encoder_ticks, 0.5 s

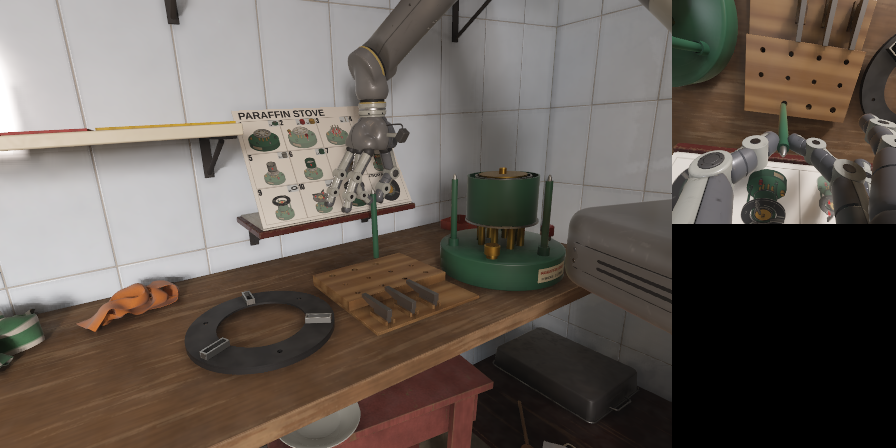R joints -19 34 13 89 -26 65 -98, 599 290 196, 4 2 -100, -42 91 0, 7, tips 0 -17 175, 30 96 176, 0 13 177, -30 100 175. Torso joints 805. Base. Camera -228 487 355, 96 -12 -25, -14 -99 -6
1828,2435,2191,3062,1746,2782,934,7,0,-17,175,30,96,176,0,13,177,-30,100,175,805,0,0,2048

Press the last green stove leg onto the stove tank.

1836,2425,2187,3070,1750,2786,940,0,0,1,167,30,95,176,0,-16,162,-30,100,175,805,0,0,2048
